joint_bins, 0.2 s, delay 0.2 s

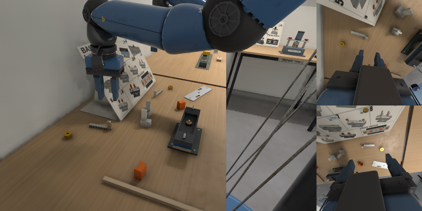R joints 13 19 93 0 -112 -13, 530 -319 236, 0 0 -100, 0 -100 0, 94. L joints -19 28 64 0 -92 -59, 571 41 156, -1 0 -100, -98 -21 1, 35. Torso joints 845. Base. Camera 292 459 426, 23 -82 -52, -95 -30 6

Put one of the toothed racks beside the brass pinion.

128 128 127 128 128 128 255 128 132 121 128 131 125 94 128 128 128 128
